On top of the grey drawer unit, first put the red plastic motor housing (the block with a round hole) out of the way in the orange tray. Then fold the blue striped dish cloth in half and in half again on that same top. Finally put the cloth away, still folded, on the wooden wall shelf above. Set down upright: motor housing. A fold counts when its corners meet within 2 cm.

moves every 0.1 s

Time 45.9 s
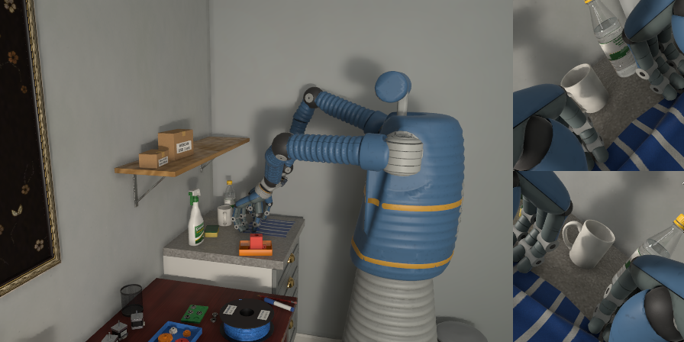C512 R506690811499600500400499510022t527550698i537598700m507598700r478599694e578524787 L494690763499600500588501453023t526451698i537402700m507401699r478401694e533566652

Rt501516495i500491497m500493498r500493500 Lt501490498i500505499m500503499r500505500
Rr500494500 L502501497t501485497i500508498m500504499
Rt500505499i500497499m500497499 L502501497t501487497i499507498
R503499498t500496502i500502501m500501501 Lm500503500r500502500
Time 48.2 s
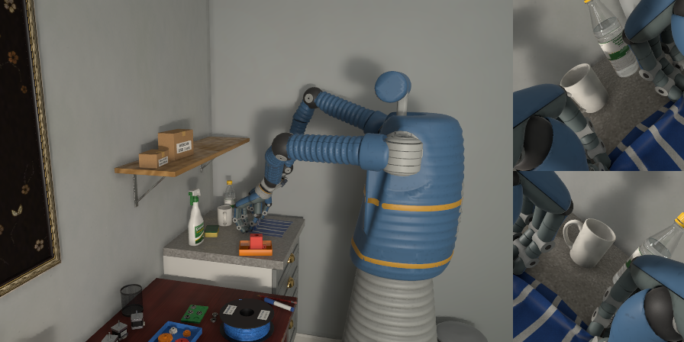C512 R506690811499600500400499510000t527565695i537588698m508589698r478587694e577524787 L494691763498600500588501453000t527431695i536415698m507416697r478415694e533566652

Li500511496m500502499r500501500
Lt502485494
Rt502517494i499489497m500494498r500499500 Lr500501500
R502501499 Lm500501500
Ri500489496m501493498r500499500 L502501498
Rt502518493i500488495m501493497r500498500
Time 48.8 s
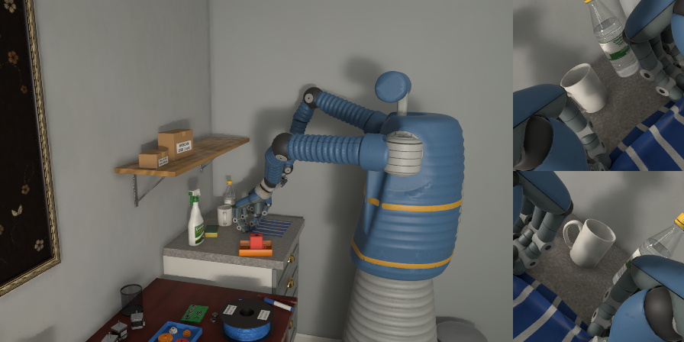C512 R506690811499600500400499510000t527565696i537587699m507588699r478586694e578524787 L494691763498600500588501453000t527431695i537415698m507418697r478417694e533566652

Ri500488496
R502501498
L502501497
Rt501519493
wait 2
R503500498 L502500497
R503498498 L502499498
R503496497 L502496498
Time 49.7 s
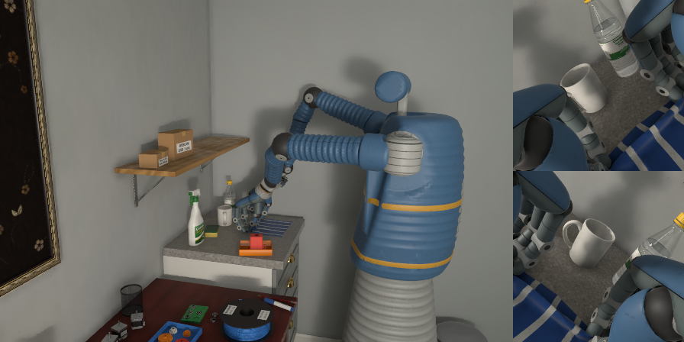C512 R506690811499600500400499510000t528565696i538587699m507588699r478584694e578524787 L494691763498600500588501453000t527431695i537415698m507418697r478417694e533566652

R503493497 L502494497
R503491497m500493497 L502491497
R503488497 L502489496
R502489497 L503488497
